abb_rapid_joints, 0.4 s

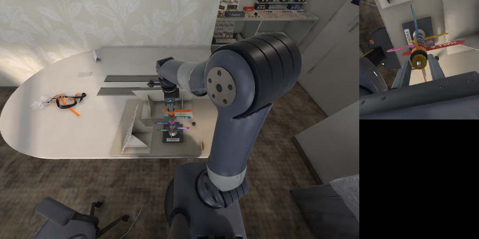R joints -29 23 89 0 68 115, 424 199 326, 0 -1 -100, 100 8 0, 37. Torso joints 544. Base. Head 0 56. Camera 12 154 818, 56 0 -83, 0 -100 0
MoveAbsJ [-28.8,23.2,89.2,-0.4,67.8,114.5], vmax, fine, tool0;
g_MoveTo 37.0;
Set_torso [544.4];
Set_base [0.0,0.0,0.0];
Set_head [-0.1,56.1];

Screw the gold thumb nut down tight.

MoveAbsJ [-29.0,23.4,89.0,-0.5,67.8,105.7], vmax, fine, tool0;
Set_base [0.0,-0.1,0.0];
